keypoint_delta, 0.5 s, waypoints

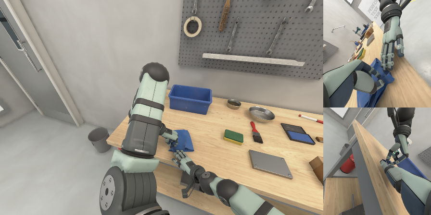R 98 611 302, -13 97 20, -33 -23 91, 25, tips 46 87 63, 23 121 81, 4 129 85, -15 122 82. L 58 563 408, 13 99 0, -99 13 5, 0, tips 14 -33 103, 15 -46 104, 5 -36 54, -8 -35 48. Camera 583, 0 60 80, 100 0 0

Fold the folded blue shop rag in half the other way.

R499501501500500501503503493t501500499i500500500m500495505r500500500 L485495501527497499526493499t500492497i501509497m500498498r500499499
